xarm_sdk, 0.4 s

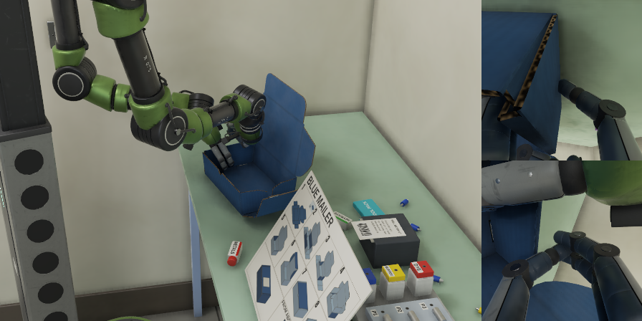R 510 127 99, 7 84 -53, -29 53 80, 0, tips 0 4 140, 12 0 145, -12 0 145. L 467 112 27, 40 -10 -91, 9 99 -7, 4, tips 0 3 143, 12 -19 145, -12 -18 146. Base. Camera -297 -1551 1043, 39 79 -48, 90 -44 0
right.set_servo_cartesian([510.4, 127.2, 98.9, 123.8, 16.1, -174.1])
right.set_gripper_position(0)
right.move_thumb(0.0, 4.2, 139.9)
right.move_index(11.5, -0.4, 144.9)
right.move_middle(-11.5, -0.4, 145.0)
left.set_servo_cartesian([467.0, 112.5, 26.6, -175.9, 24.0, 176.3])
left.set_gripper_position(27)
left.move_thumb(0.0, 2.8, 143.1)
left.move_index(11.5, -19.1, 145.3)
left.move_middle(-11.5, -17.5, 145.6)
base.move(0.0, 0.0, 0.0)

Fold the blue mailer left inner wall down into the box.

right.move_thumb(0.0, 13.3, 134.6)
right.move_index(11.5, -12.0, 138.3)
right.move_middle(-11.5, -11.9, 138.4)
left.set_servo_cartesian([467.0, 112.5, 26.7, -175.9, 24.0, 176.3])
left.set_gripper_position(0)
left.move_thumb(0.0, -7.9, 137.4)
left.move_index(11.5, -8.2, 142.3)
left.move_middle(-11.5, -3.1, 139.6)
base.move(-0.1, -0.1, 0.0)
